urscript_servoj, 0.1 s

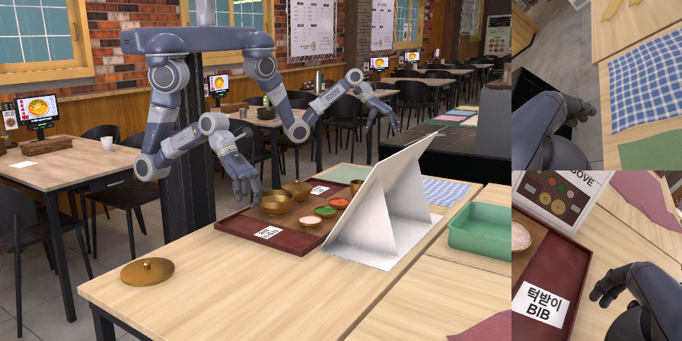R joints -32 -14 26 130 -3 -82 15, 370 -200 114, -1 1 -100, 99 -13 -1, 51, tips 15 14 124, 23 79 125, 6 80 125, -10 40 66, -21 39 60. L joints 67 35 -15 93 27 -92 -22, 408 551 183, 0 0 -100, -94 -35 0, 96, tips 15 12 123, 21 -106 124, 4 -106 125, -13 -107 122, -28 -104 102. Torso joints 635. Base. Camera 1167 -1057 547, -64 72 -28, 75 66 -4
servoj([-0.5607, -0.2359, 0.4539, 2.2609, -0.0574, -1.4268, 0.2692]) # right
rq_move(120) # right
set_thumb([0.015, 0.014, 0.124]) # right
set_index([0.023, 0.079, 0.125]) # right
set_middle([0.006, 0.080, 0.125]) # right
set_ring([-0.010, 0.040, 0.066]) # right
set_little([-0.021, 0.039, 0.060]) # right
servoj([1.1670, 0.6098, -0.2672, 1.6163, 0.4699, -1.6063, -0.3771]) # left
rq_move(0) # left
set_thumb([0.015, 0.012, 0.123]) # left
set_index([0.021, -0.106, 0.124]) # left
set_middle([0.004, -0.106, 0.125]) # left
set_ring([-0.013, -0.107, 0.122]) # left
set_little([-0.028, -0.104, 0.102]) # left
set_torso([0.635])
set_base([0.000, 0.000, 0.0000])

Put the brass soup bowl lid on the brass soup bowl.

servoj([-0.4669, -0.2754, 0.5517, 2.2544, 0.0300, -1.3769, 0.1982]) # right
rq_move(121) # right
servoj([1.1672, 0.6097, -0.2671, 1.6177, 0.4700, -1.6070, -0.3768]) # left
